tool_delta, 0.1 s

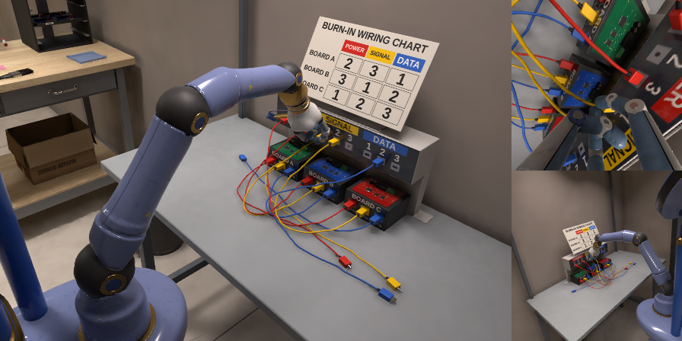R 180 543 1041, 39 85 36, 62 -53 57, 13, tips 0 28 100, 7 2 141, -8 2 141. Base. Camera 1569, 1 53 85, 100 -3 0

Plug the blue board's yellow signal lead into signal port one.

R500500499500500500497t500500501i487495492m512495492 B500500500
